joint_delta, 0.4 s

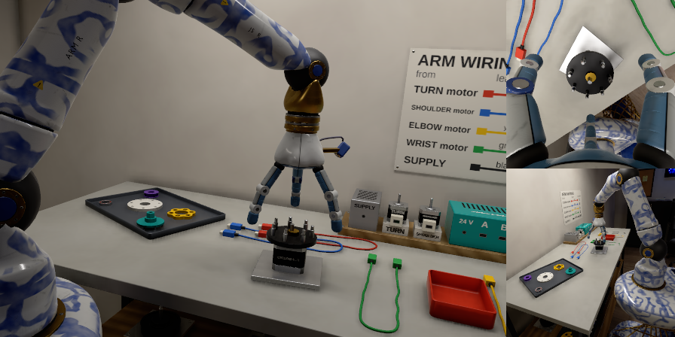R joints 44 23 -21 96 9 62 119, 288 -402 113, 0 0 -100, -99 12 0, 142, tips 0 -82 146, 71 41 146, -71 41 147. Torso joints 485. Base. Camera -427 -305 346, 98 -2 -21, -1 -100 6

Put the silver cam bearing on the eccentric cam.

R482482509513490502487474t500516500i484491500m516492500
